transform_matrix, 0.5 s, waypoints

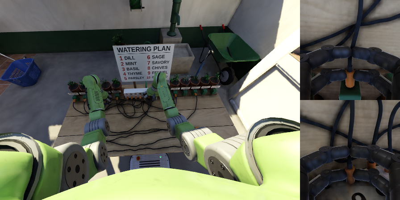R 552 -18 44, -2 31 -95, 1 95 31, 0, tips 19 -7 132, 18 7 131, -18 11 130, -18 -12 131. L 543 335 40, -3 -1 -100, 1 100 -1, 0, tips 18 8 131, 18 -6 131, -18 -11 129, -18 12 129. Base. Camera 101 -3 763, 53 -3 -85, -6 -100 0
right matrix: -1.000 0.009 -0.018 0.552 0.003 0.952 0.307 -0.018 0.020 0.307 -0.952 0.044; gripper: 0.000; thumb: 0.019 -0.007 0.132; index: 0.018 0.007 0.131; middle: -0.018 0.011 0.130; ring: -0.018 -0.012 0.131
left matrix: -1.000 0.007 -0.025 0.543 0.007 1.000 -0.006 0.335 0.025 -0.006 -1.000 0.040; gripper: 0.000; thumb: 0.018 0.008 0.131; index: 0.018 -0.006 0.131; middle: -0.018 -0.011 0.129; ring: -0.018 0.012 0.129
base: 0.000 0.000 0.000

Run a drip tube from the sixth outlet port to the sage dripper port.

right matrix: -1.000 0.012 -0.018 0.550 0.005 0.951 0.309 -0.017 0.021 0.308 -0.951 0.044; thumb: 0.019 0.013 0.114; index: 0.018 -0.023 0.105; middle: -0.018 -0.017 0.108; ring: -0.018 0.017 0.107
left matrix: -1.000 0.011 -0.025 0.552 0.012 1.000 -0.003 0.335 0.025 -0.004 -1.000 0.041; thumb: 0.019 -0.012 0.114; index: 0.018 0.022 0.105; middle: -0.018 0.017 0.107; ring: -0.018 -0.016 0.108
